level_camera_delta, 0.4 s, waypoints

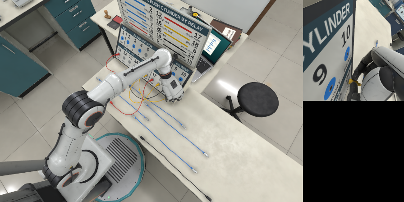R 84 823 348, -17 99 2, 68 13 -72, 0, tips 22 53 154, 26 79 157, 10 64 89, -15 62 79, -31 59 72. Base. Camera 892, -4 93 36, 100 5 0

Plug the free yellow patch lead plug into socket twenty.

R502504505500500500500t505523487i505477486m500500500r500500499l501500500 B500500500
